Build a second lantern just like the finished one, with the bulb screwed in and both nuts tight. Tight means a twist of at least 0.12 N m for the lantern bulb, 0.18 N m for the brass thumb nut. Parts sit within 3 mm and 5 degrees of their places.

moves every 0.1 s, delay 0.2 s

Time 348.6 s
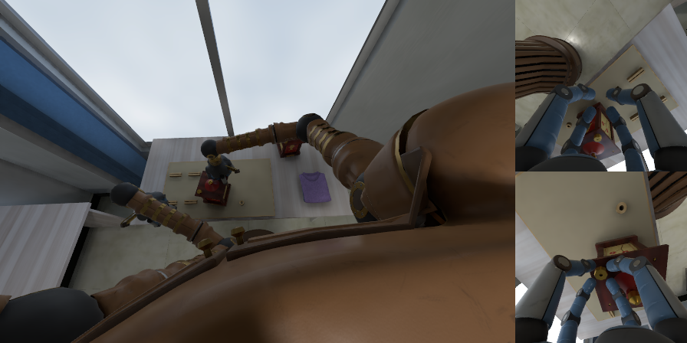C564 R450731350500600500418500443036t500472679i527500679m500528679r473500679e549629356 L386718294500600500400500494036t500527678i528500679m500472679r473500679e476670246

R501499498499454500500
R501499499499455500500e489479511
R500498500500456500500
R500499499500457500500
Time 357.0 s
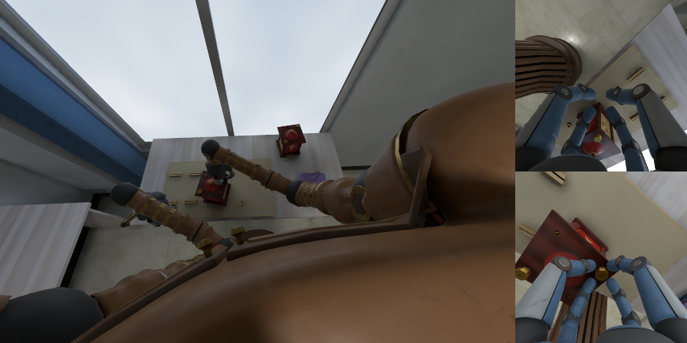C564 R450731350500600500599500488036t500473679i528500679m500528679r472500679e543671303 L386718295500600500400500494036t500527678i528500679m500472679r473500679e476670247

R501498500500469500500
R501499500500464500500e506494516
R500499500500462500500
R501499500500460500500e507491519
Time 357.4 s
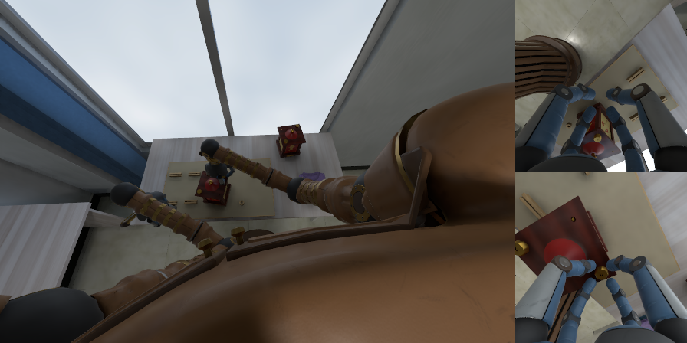C564 R450731350500600500597500525036t500473679i528500679m500528679r472500679e544670305 L386718295501600500400501494036t500527678i528500679m500472679r473500679e476670247

R501499499500459500500
R501499499500457500500e508489523
R500499499499455500500
R501499499499454500500e508485527
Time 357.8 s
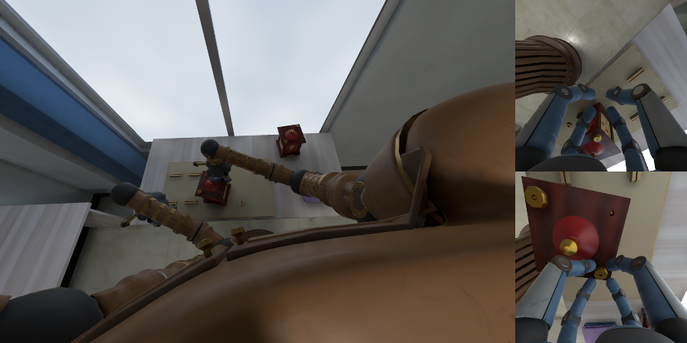C564 R450731350500600501557499582036t500473679i528500679m500528679r472500679e548666315 L386718295500600500400501494036t500527678i528500679m500472679r473500679e476670247

R501499499499453500500
R501499499499452500500e507481529
R501499499499450500500
R501499499499449500500e504477530
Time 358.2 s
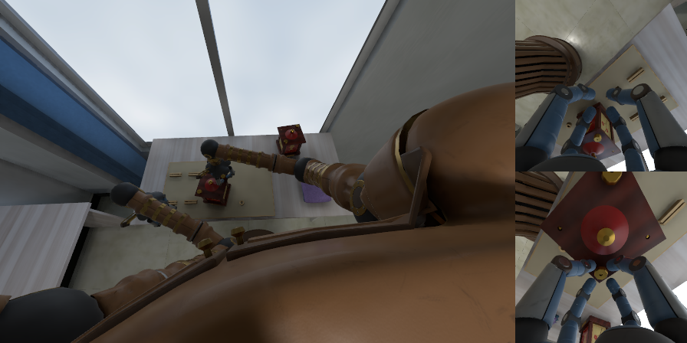C564 R450731350500600501488499599036t500473679i528500679m500528679r472500679e552659327 L386718294500600500400500494036t500527678i528500679m500472679r473500679e476670246

R500499499499449500500
R500499499499449500500e500475529
R500499499499448500500
R500498500500448500500e498472527
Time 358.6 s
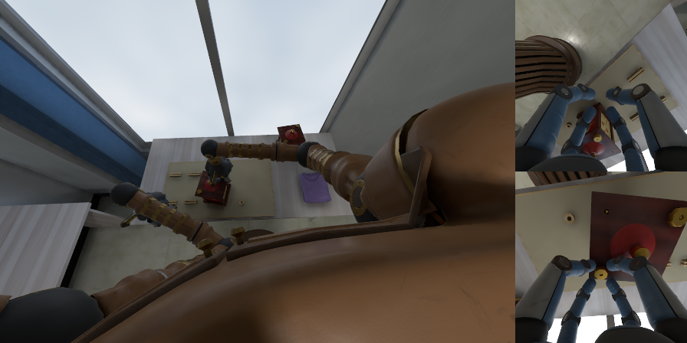C564 R450731349500600500427500569036t500473679i528500679m500528679r472500679e553652336 L386718294500600500400500494036t500527678i528500679m500472679r473500679e476670246

R500498500500448500500
R500498500499448500500
R500499499499448500500e493473522
R500499499499448500500
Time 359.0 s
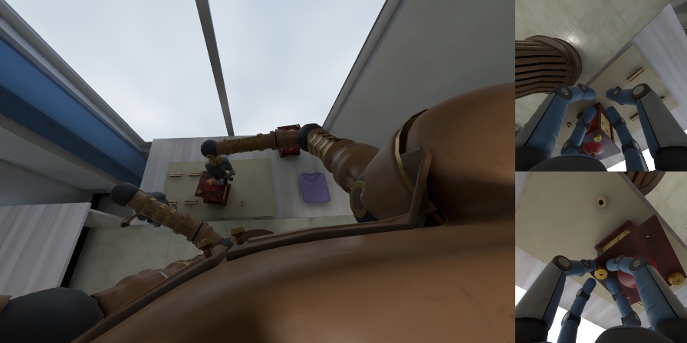C564 R450731350500600501400500495036t500473679i528500679m500528679r472500679e552640348 L386719294500600500400500494036t500527678i528500679m500472679r473500679e476670246

R500499499499449500500
R500499499500450500500e489474516
R500499499500450500500
R500499499499451500500
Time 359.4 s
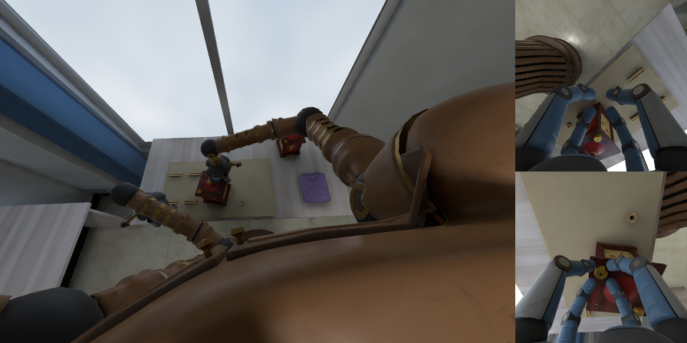C564 R450731350500600500441500420036t500473679i528500679m500528679r472500679e548626358 L386718294500600500400500494036t500527678i528500679m500472679r473500679e476670246

R501499499499452500500e489478511
R501499499500453500500
R500499499500454500500
R500499499500456500500e488481508
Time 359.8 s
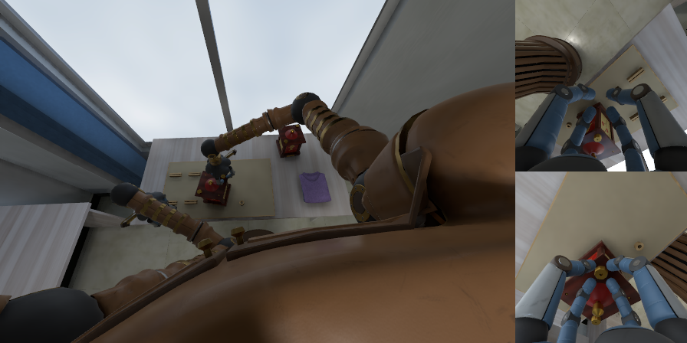C564 R450731349500600500511500401036t500473679i528500679m500528679r472500679e543616363 L386719294500600500400500494036t500527678i528500679m500472679r473500679e476670246

R501499499500458500500
R501498500500460500500
R500498499499461500500
R501499500500463500500e489485504
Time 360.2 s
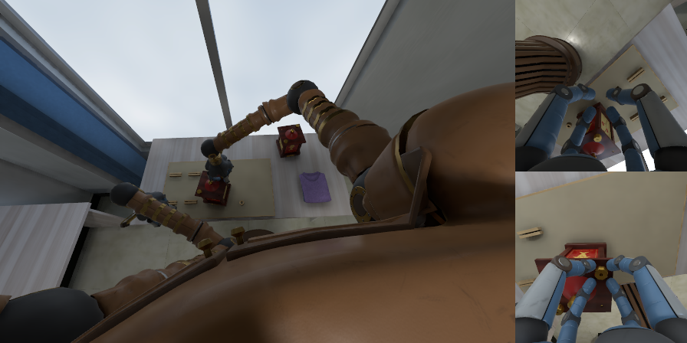C564 R450731349500600501569500428036t500473679i528500679m500528679r472500679e538607366 L386718294500600500400500494036t500527678i528500679m500472679r473500679e476670246

R500500499500467500500
R500501499500474500500
R501502499500482500500
R501501500500491500500
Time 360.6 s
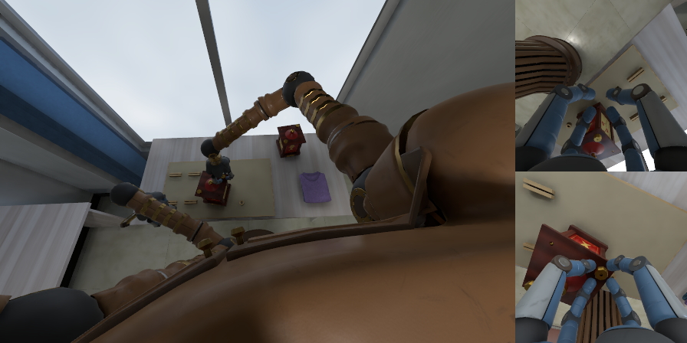C564 R450731349500600501595500470036t500473679i528500679m500528679r472500679e534602368 L386718294500600500400500494036t500527678i528500679m500472679r473500679e476670246

hold
R501499499
R501499499500500500500
hold
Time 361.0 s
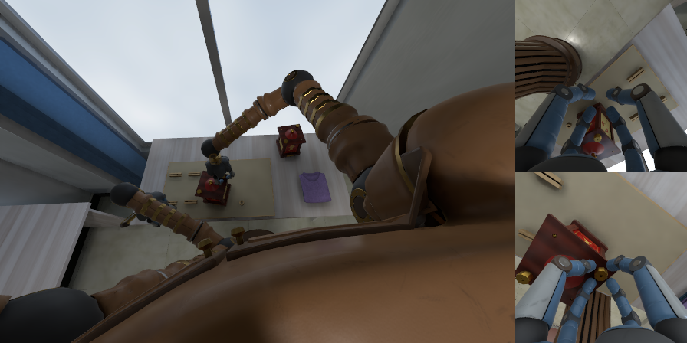C564 R450731350500600500598500478036t500473679i528500679m500528679r472500679e534602368 L386718294500600500400500494036t500527678i528500679m500472679r473500679e476670246

hold
Rt500503500i496500500m500496500r504500500
Rt500509500i491500500m500491500r509500500
Rt500502500i497500499m500497499r503500499
Rt500505497i492500496m500492496r508500496
Rt500501499i495500499m500495499r502500499
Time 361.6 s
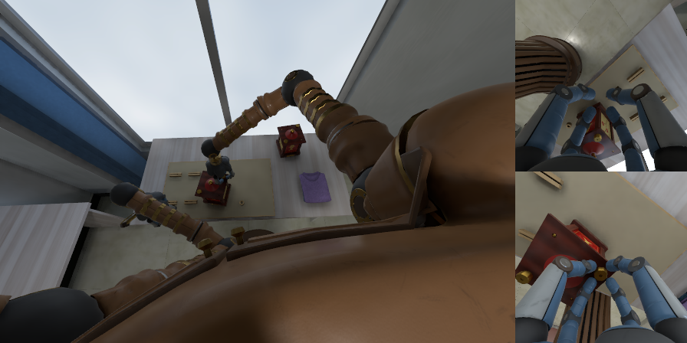C564 R450731350500600500598500478026t500478679i523500680m500524680r477500680e534602368 L386718294500600500400500494036t500527678i528500679m500472679r473500679e476670246

Rt500503499i497500499m500497499r504500499
R500499499t500505498i494500497m500493497r508500497
Rt500506497i492500495m500492495r510500495
Ri493500497m500492496r509500496
Rt500505498
hold
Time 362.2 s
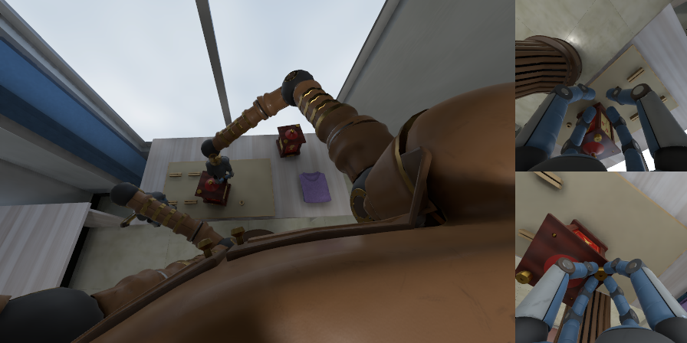C564 R450731350500600500598500478022t500479678i520500678m500521678r479500678e534602368 L386718294500600500400500494036t500527678i528500679m500472679r473500679e476670246

hold
R500499499500501500500
R500500499500504500500
R500500499500508500500
R500500499500513500500i492501496
R500500499500518500500i493501496r508499496
R500500499500522500500t500505498i492501496m499491496r509499496e504507498
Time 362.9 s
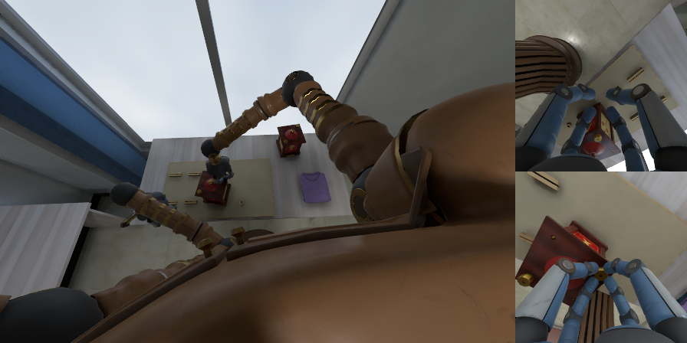C564 R450731350501600500595500470022t500480678i520500678m500521678r479501678e535603367 L386718294500600500400500494036t500527678i528500679m500472679r473500679e476670246

R500500499500525500500t500506497i491501495m499490495r510499495
R500500498501528500500t500507497i489501494m499489494r512499494
R500500498501530500500m499488494
R499500498500532501500t500506497
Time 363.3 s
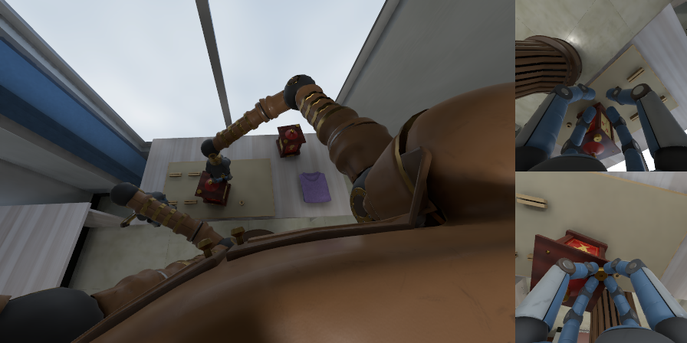C564 R450731350501600500582499443022t500480678i520500678m500521678r479501678e536606367 L386718294500600500400500494036t500527678i528500679m500472679r473500679e476670246

R499500499500534501500r511499494e507513495
R499500499500535500500
R499500499500537500500
R499500498500540500500
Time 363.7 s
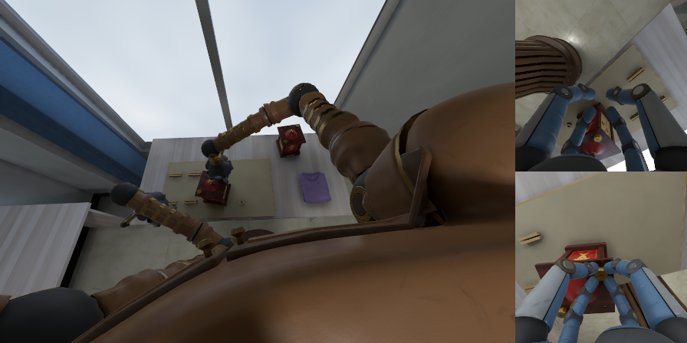C564 R450732350500600500539500408021t500480678i520500678m500521678r479500678e541613364 L386718294500600500400500494036t500527678i528500679m500472679r473500679e476670246

R499500499500541500500e507518492
R499500499501542500500
R499500499501543500500
R499500499500545500500
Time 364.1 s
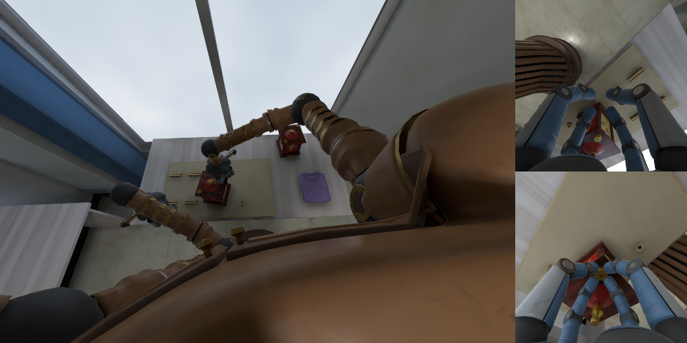C564 R450732350500600500487500401021t500480678i520500678m501521678r480500678e544619362 L386718294500600500400500494036t500527678i528500679m500472679r473500679e476670246

R499500500500546501500m498489495r510499495e508521487
R500500500501546501500
R500500499501547500500
R500500499500548500500e505524482
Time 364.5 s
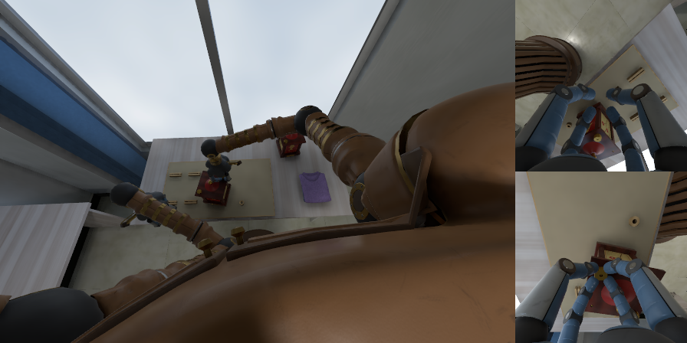C564 R450732350500600499427500432021t500479678i520500678m501520678r480500678e548628357 L386718294500600500400500494036t500527678i528500679m500472679r473500679e476670246

R500500499500548500500
R500500499500548500500
R500500499501549500500e502524479
R500500499501549500500
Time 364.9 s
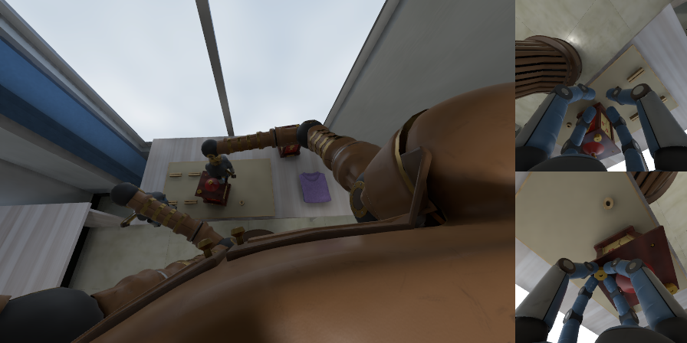C564 R450732350500600499400500498021t500479678i520500678m500520678r479500678e552639349 L386719294500600500400500494036t500527678i528500679m500472679r473500679e476670246

R500499499500548500500
R500499499500548500500e498522476
R500499499501547500500
R500499498501546500500
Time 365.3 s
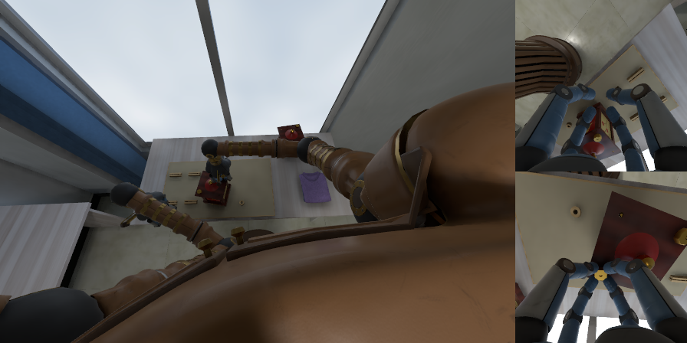C564 R450732350500600499425500566021t500479678i520500678m500520678r479500678e553650338 L386718294500600500400500494036t500527678i528500679m500472679r473500679e476670246

R500499498501546500500e494518475
R500499499501545500500
R501499499501544500500
R501499498500543500500t500507496i490500495r511501494e492513478
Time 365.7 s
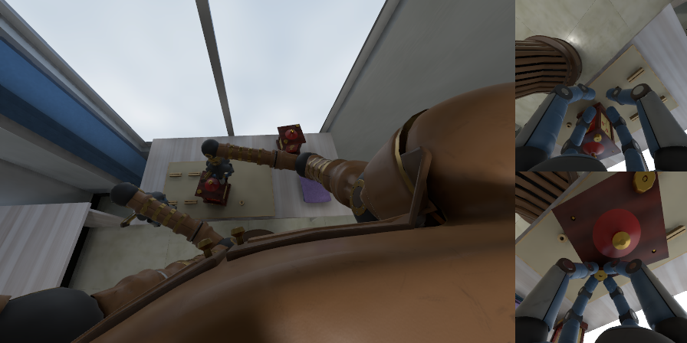C564 R450732350500600500496500600021t500479678i520500678m500520678r479500678e551661324 L386718294500600500400500494036t500527678i528500679m500472679r473500679e476670246

R500499498500541500500
R500499498501540500500
R500499498501538500500e492509483
R500499498501536500500
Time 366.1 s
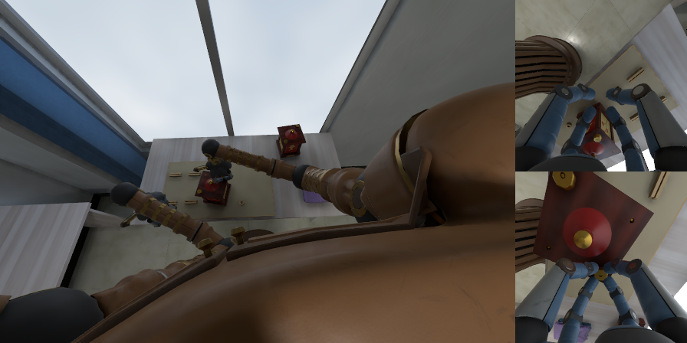C564 R450732350500600499551501586021t500479678i520500678m500520678r479500678e549666316 L386718294500600500400500494036t500527678i528500679m500472679r473500679e476670246

R500499498501535500500
R500499498500533500500e494504490
R500499498500530500500
R500499498500527500500
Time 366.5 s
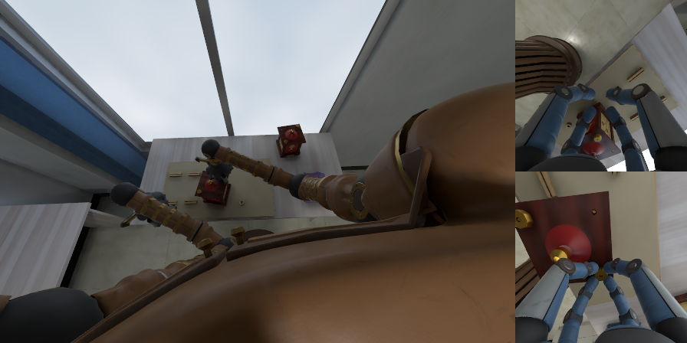C564 R450732350500600500592500538021t500479678i520499678m500520678r479500678e545670307 L386718294500600500400500494036t500527678i528500679m500472679r473500679e476670246

R500499498501525500500
R500499498501523500500
R500499498500519500500e497500499
R500499498500511500500
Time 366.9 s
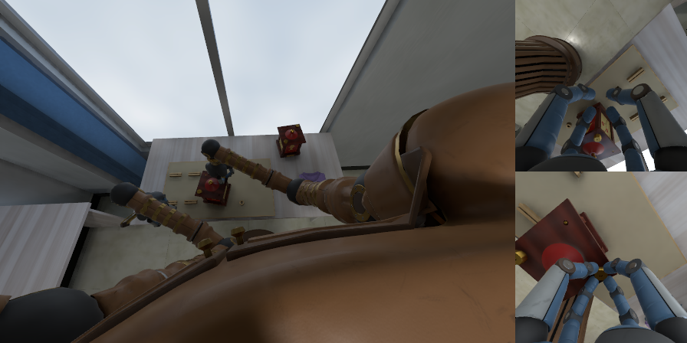C564 R450732350500600500600500497021t500479678i520499678m500520678r479500678e543671302 L386718294500600500400500494036t500527678i528500679m500472679r473500679e476670246

hold
hold
Rt500505497i492501496m498492495r508500496
Rt500502499i497500499m499497499r503500499
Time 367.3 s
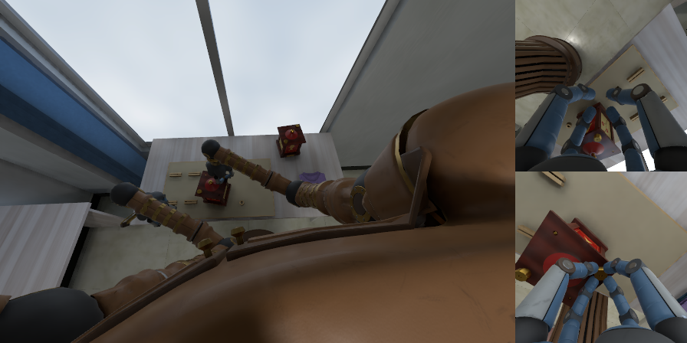C564 R450732350500600500599500483023t500478678i521499678m500521679r479500678e543672302 L386718294500600500400500494036t500527678i528500679m500472679r473500679e476670247

Rt500499500i501500500m500501500r499500500
Rt500499500i501500500m500501500r499500500
Rt500498500i502500500m500502500r498500500
Rt500498500i502500500m500502500r497500500
Rt500496500i503500500m500504500r496500500
Rt500497500i503500499
Rm500504500
Rt500499500i502501500r498500500
